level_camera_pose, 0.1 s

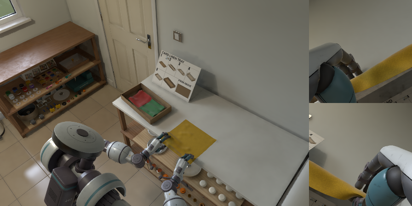R 146 1495 945, 56 46 69, 29 -89 36, 18, tips 21 38 153, 30 76 154, 6 76 155. L -4 1518 1117, 66 43 61, -31 90 -29, 68, tips 21 -13 153, 30 -102 154, 6 -101 155. Base. Camera 2293, -4 71 71, 100 6 0
R536874486556546569529411536018t500500500i500500500m500500500 L499879529566543561469590471068t500500500i500500500m500500500 B500500500

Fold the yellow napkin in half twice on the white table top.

R537874486556546569530411536017t500501500i500499500m500498499 L499877530567542562470591471068m500499500
